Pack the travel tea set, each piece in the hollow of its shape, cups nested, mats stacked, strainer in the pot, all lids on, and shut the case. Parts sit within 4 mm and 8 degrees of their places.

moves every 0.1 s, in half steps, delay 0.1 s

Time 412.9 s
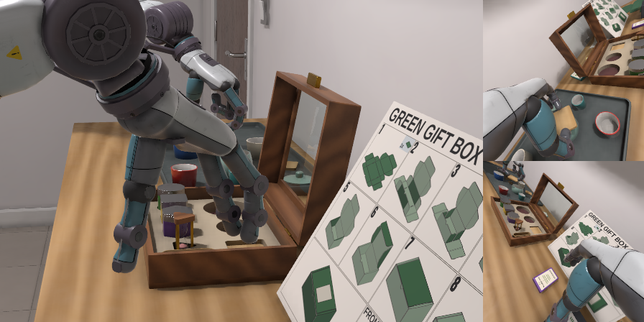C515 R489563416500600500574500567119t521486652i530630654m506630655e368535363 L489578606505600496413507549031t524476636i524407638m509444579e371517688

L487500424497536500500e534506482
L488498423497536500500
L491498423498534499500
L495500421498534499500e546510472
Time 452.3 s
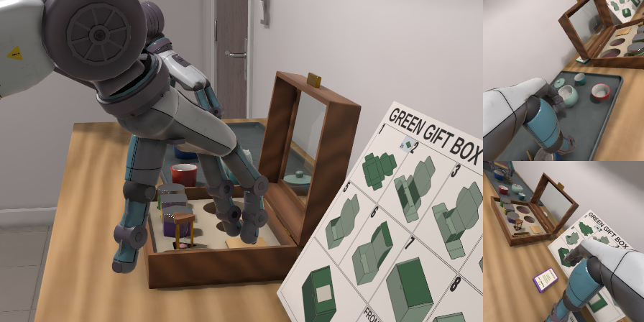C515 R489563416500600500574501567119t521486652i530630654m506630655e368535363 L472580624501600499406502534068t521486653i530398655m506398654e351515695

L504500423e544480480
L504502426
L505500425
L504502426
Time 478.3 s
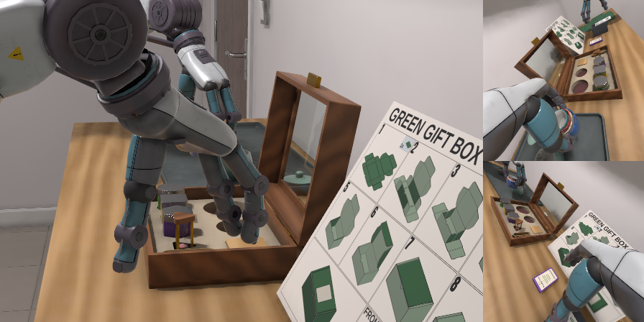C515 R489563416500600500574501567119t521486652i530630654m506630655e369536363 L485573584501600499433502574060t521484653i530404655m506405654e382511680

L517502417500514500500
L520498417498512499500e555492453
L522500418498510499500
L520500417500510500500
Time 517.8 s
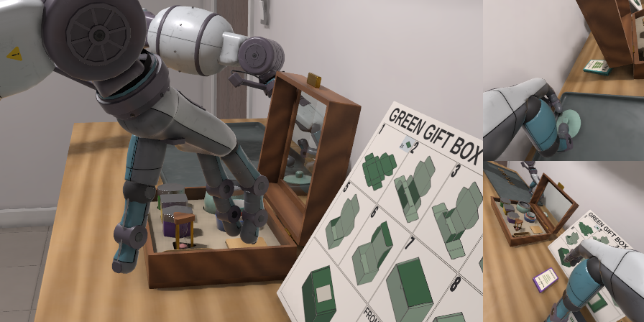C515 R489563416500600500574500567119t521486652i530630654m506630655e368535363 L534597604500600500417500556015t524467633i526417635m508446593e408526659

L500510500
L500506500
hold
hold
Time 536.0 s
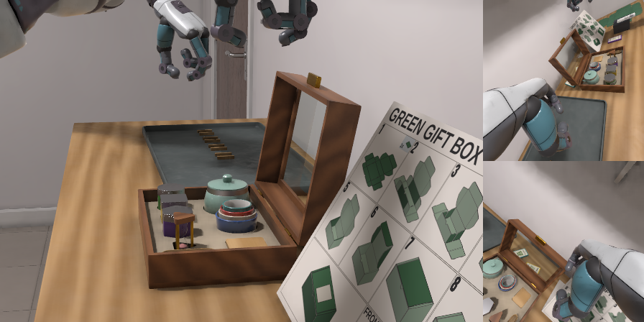C515 R510522486499600500593501537027t524525635i525590636m508554594e415523404 L472552612501600500418500557011t524464633i526420635m509446593e358513687

R542512574500512497500t500501499i500497500 L472520580
R542514574498512499500t500500499i500495500 L471522578
R543512572498512499500t500502500 L471520581
R544512574498512499500t500504500i500497500 L472518577
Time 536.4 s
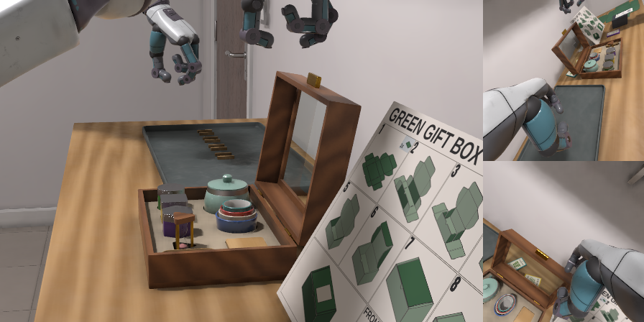C515 R520525502499600500596501528022t524527633i525586635m508554594e425523418 L466557630500600500418500557011t524464633i526420635m509446593e345512692

R543512572501514498500t500504500i500498500 L475516568e454488516
R537516570501512498500t500504500 L479514554
R529520560t500500499i500498499m500500499 L487510539
R519520548498502499500t501503499i501494498m500500497 L493504523
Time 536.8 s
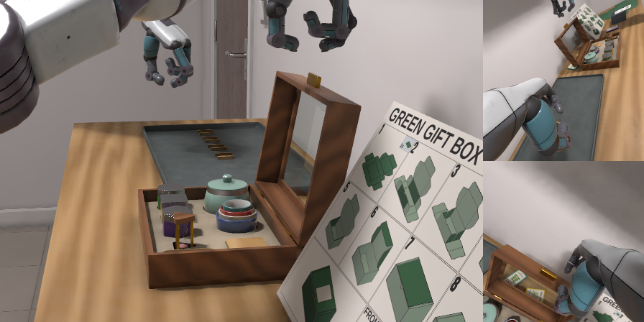C515 R528528518499600500598501520017t524532633i525584635m508554593e433523434 L461560644500600500418500557011t524464633i526420635m509446593e335510696

R512516535t500501500i500499500m501500500e507498525 L498502509
R506510521i500499500m501500500
R502504507i500503501m500500501
R499504502501500498500
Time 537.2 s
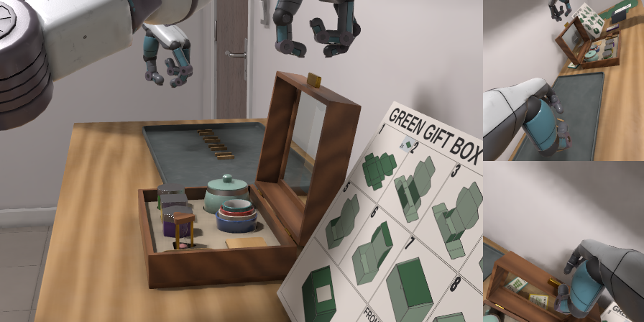C515 R531530524499600500598501519014t524533633i526581635m509554592e435523441 L461561646500600500418500557011t524464633i526420635m509446593e333510696

R500500500
hold
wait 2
R500504500
R501510498
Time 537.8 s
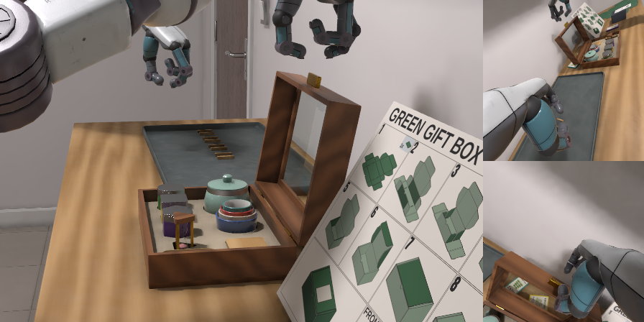C515 R531531524500600500598500519015t524533633i526583635m508554592e435523441 L461561646500600500418500557011t524464633i526420635m509446593e333510696

R501512498
R500512500
R500510500
R500512500
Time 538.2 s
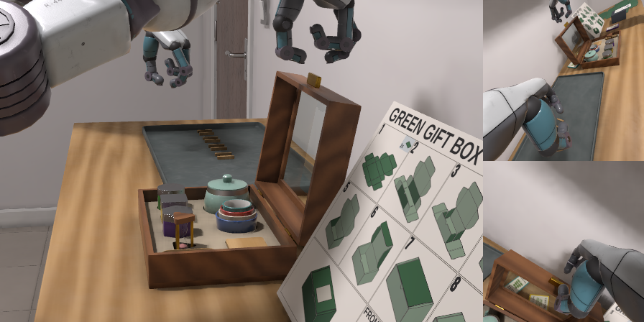C515 R531533524500600500598500519015t524533633i526583635m508554592e434524441 L461561646500600500418500557011t524464633i526420635m509446593e333510696

R502512501t500501500
R502512501
R500510500
R500510500i500499500
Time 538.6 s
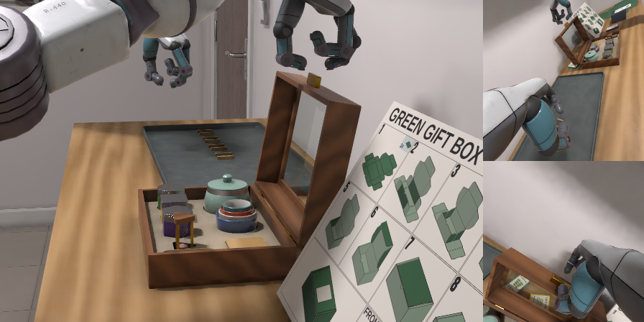C515 R531535524500600500598500519015t524533633i526583635m508554592e434526441 L461561646500600500418500557011t524464633i526420635m509446593e333510696

R500510500t500502499i500497499m500500499
R500510500t500501500i500498500m500500501
R499510502t500501500i500499500m500500501
R500510503t500504499i500496499m500500498
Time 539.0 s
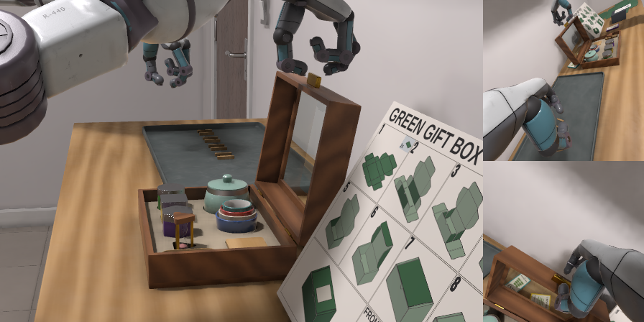C515 R531537524500600500598500519012t524535633i526581635m508554592e434527440 L461561646500600500418500557011t524464633i526420635m509446593e333510696

Rt500502500i500499500m500501500
R500504500t500503499i500497499m500500499
Rt500499501i500501501m500500502
Rt500500501i500499500m500500501
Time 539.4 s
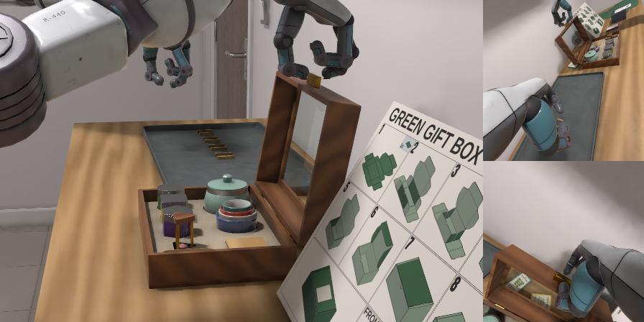C515 R531539525500600500598500519009t524537632i526579634m508554592e433528440 L461561646500600500418500557011t524464633i526420635m509446593e333510696

Rt500499501i500501501
hold
Rt500502500i500499500
Rt500505500i500495500
hold
Rt500504500i501495500
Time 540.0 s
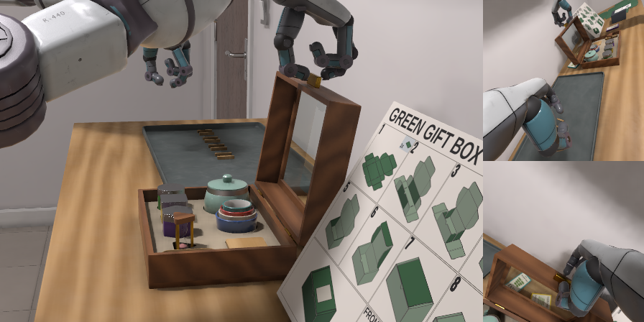C515 R531539524500600500598500519005t524540633i526576635m508554593e433528440 L461561646500600500418500557011t524464633i526420635m509446593e333510696

Ri501495500
Rt500502500i501495500
Rt500503500i500495500
Rt500504500i500498500
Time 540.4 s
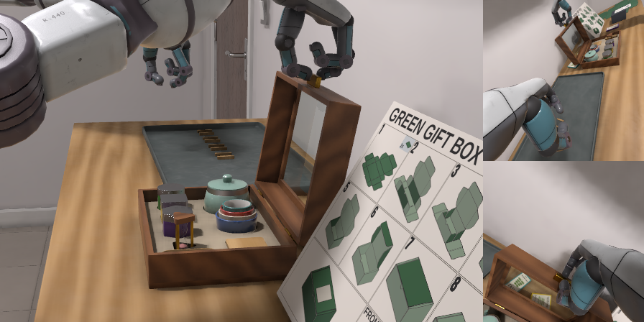C515 R531539524500600500598500519000t524543633i527571636m508554593e433528440 L461561646500600500418500557011t524464633i526420635m509446593e333510696

Rt500504500i500501500
Rt500500499i500498499
Rt501502498i501495498m500500497
Rm500499496
Rt500503498i501495498m500500496
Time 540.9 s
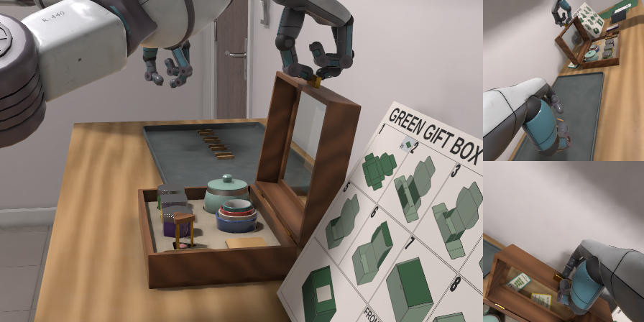C515 R531539524500600500598500519000t524545633i527570636m508554592e433528440 L461561646500600500418500557011t524464633i526420635m509446593e333510696

Rt500504498m500500496
Rm500500496
Rm500500496
hold
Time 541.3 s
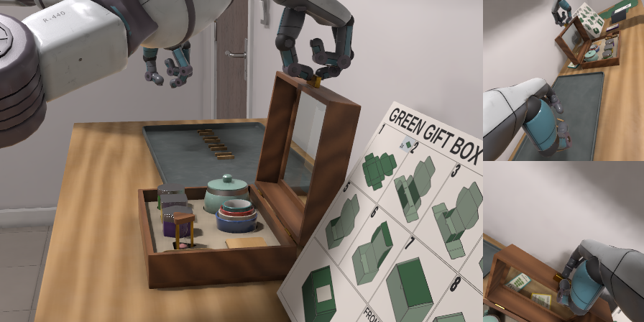C515 R531539524500600500598500519000t524544633i527569635m509554587e433528440 L461561646500600500418500557011t524464633i526420635m509446593e333510696

Rm500500496
hold
Rm500500496
hold
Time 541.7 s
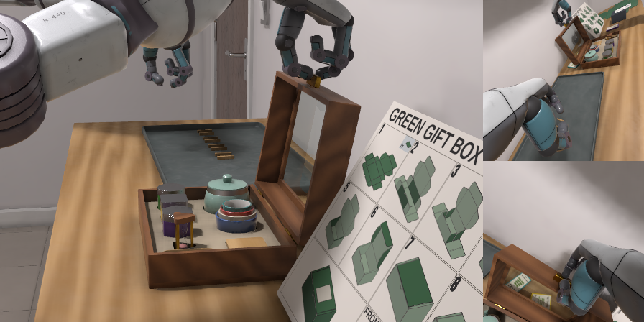C515 R531539524500600500598500519000t524544633i527569635m509554582e433528440 L461561646500600500418500557011t524464633i526420635m509446593e333510696

Rt500503499i500497499m500501499
R500502500t500501500i500499500m500500501
R501502498t500499500i500501500m500500502
hold
Rt500498500i500501500
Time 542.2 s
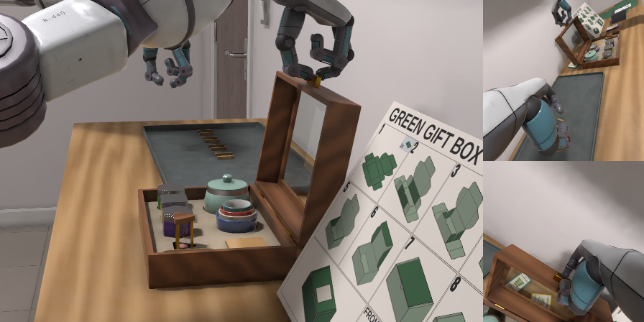C515 R531539524500600500598500519000t524544633i527569636m509554581e433528440 L461561646500600500418500557011t524464633i526420635m509446593e333510696

R500502500i500501500
R497502500
R493502499500500497500
R491500498t500503500i500499500m500500511
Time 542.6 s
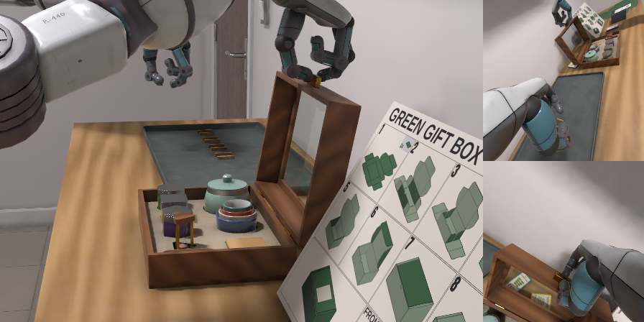C515 R531540524500600500598500519000t524542633i527571636m509554582e433528440 L461561646500600500418500557011t524464633i526420635m509446593e333510696

R489498498500500497500t500506500
R484494497501500496500
R478494494502500494500t500505500i500499499
R473494495501500493500t500500499i500496498
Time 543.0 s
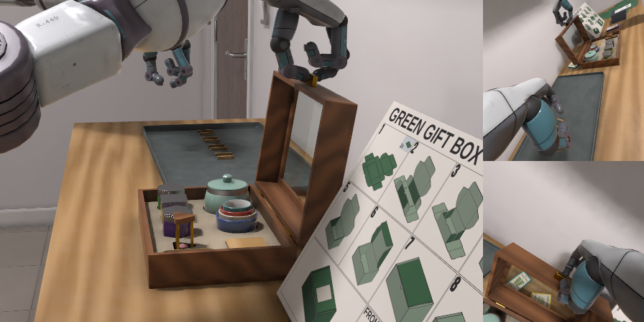C515 R529539524503600500598497519000t524546634i527572636m509554592e432529438 L461561646500600500418500557011t524464633i526420635m509446593e333510696

R471496493501500493500t500502498i501494497m500500497
R470496492502500491500m500499496
R471496493502500491500t501504498m500500496
R473498495502500494500m500500496e486504474
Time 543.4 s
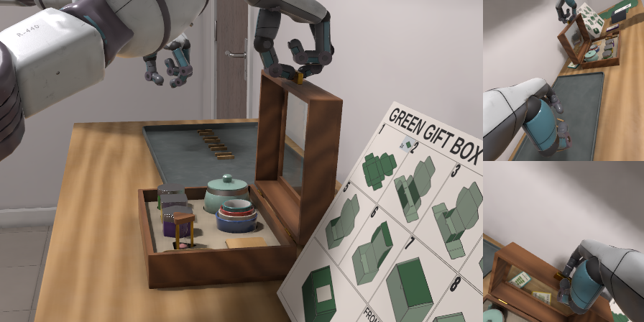C515 R523538523509600502598491519000t524546633i527570636m509554590e429532432 L461561646500600500418500557011t524464633i526420635m509446593e333510696

R477498496501500496500m500500496
R481498497501500496500m500500496
R489500498
R493500499m500500496
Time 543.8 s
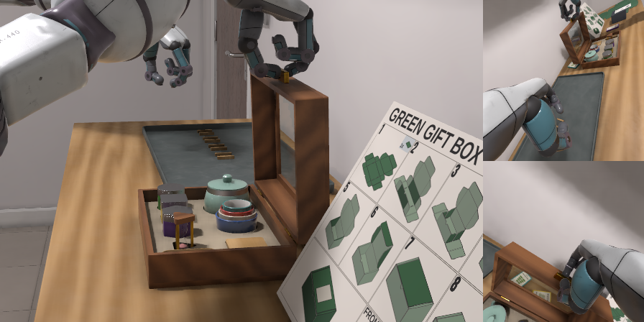C515 R518538522514599503597486518000t524546633i527570636m509554585e426533427 L461561646500600500418500557011t524464633i526420635m509446593e333510696

hold
Rm500500496
hold
Rm500501498
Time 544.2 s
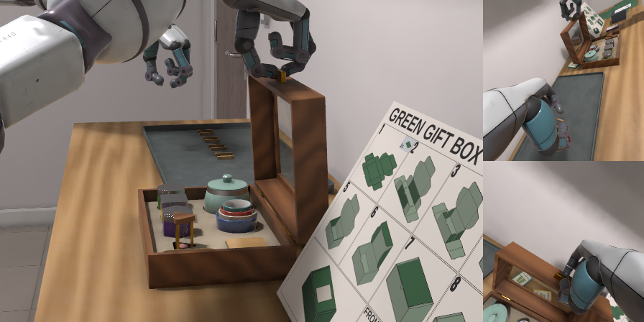C515 R517538522514599503597486518000t524546633i527570635m509554581e426534427 L461561646500600500418500557011t524464633i526420635m509446593e333510696

R497500500
R491500498500500497500
R483500495501500493500
R473500495502500491500
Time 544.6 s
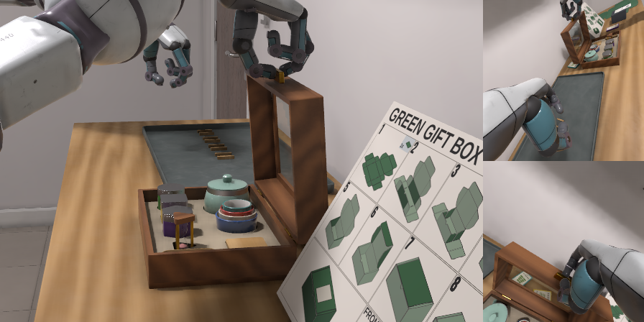C515 R516538521515599503597485518000t524546633i527570635m509555579e425534426 L461561646500600500418500557011t524464633i526420635m509446593e333510696

R464502492502500489500
R460504491502500486500
R454506492505500483500
R450510490504498480500
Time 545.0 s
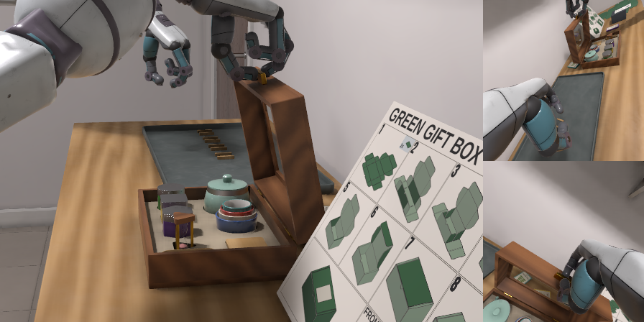C515 R509538520525597505595475518000t524546633i527570635m509555579e420537420 L461561646500600500418500557011t524464633i526420635m509446593e333510696

R448512489503500479500e457522452
R447516488504500477500
R448518489504500477500
R448522489506500478500
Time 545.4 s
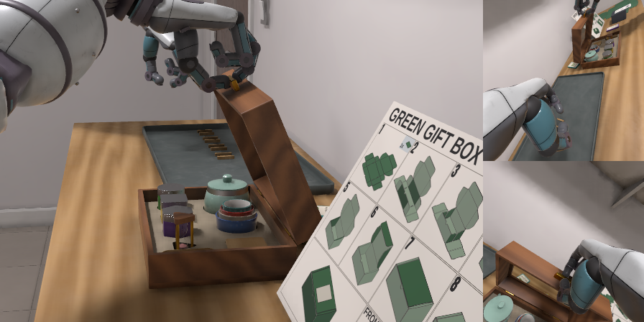C515 R498541518541591508589458517000t525546633i527570635m509555579e411543410 L461561646500600500418500557011t524464633i526420635m509446593e333510696

R450524490506500478500
R453526490503500479500e451524462
R455530490503500479500
R455532490504500477500
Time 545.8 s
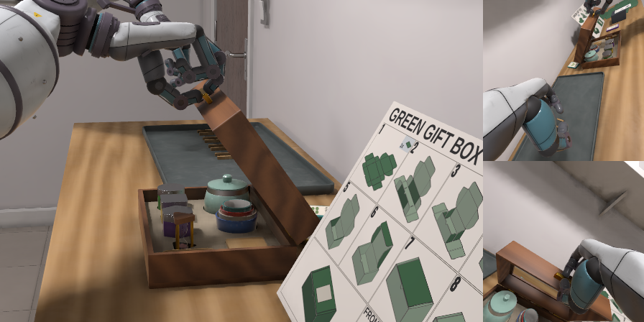C515 R488546516556582510581443515000t525546633i527570635m509555579e400549402 L461561646500600500418500557011t524464633i526420635m509446593e333510696

R455534490504500477500
R460538491504500477500
R461538493506500478500e445526478
R464538492504500480500
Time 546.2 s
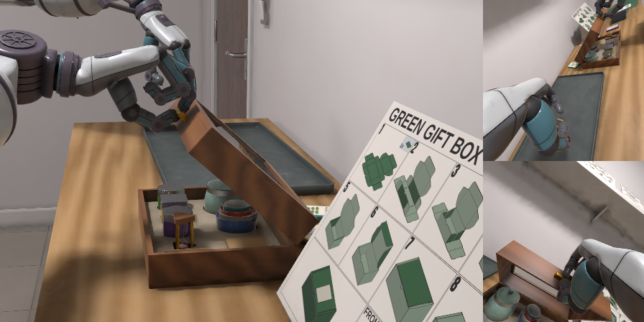C515 R479553514569571513570429513000t525545633i527570635m509555579e387556396 L461561646500600500418500557011t524464633i526420635m509446593e333510696

R471536493503500481500
R473534495503500484500
R477532496502500486500
R484528497502500489500
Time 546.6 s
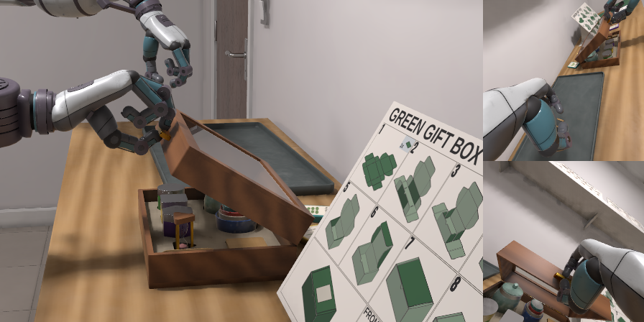C515 R473559513578560515559420511000t525545634i527570636m509555579e376561393 L461561646500600500418500557011t524464633i526420635m509446593e333510696

R487522497504500490500
R490518499502500491500
R494512500
R497506500
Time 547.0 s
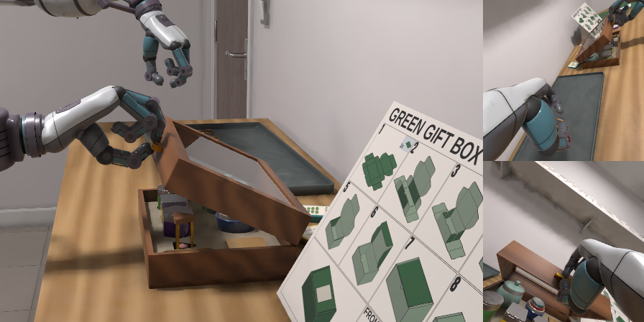C515 R470564513583554516553416510000t524545634i527570635m509555579e370565393 L461561646500600500418500557011t524464633i526420635m509446593e333510696

R500502500500500500500
hold
hold
hold
R500504500501500498500
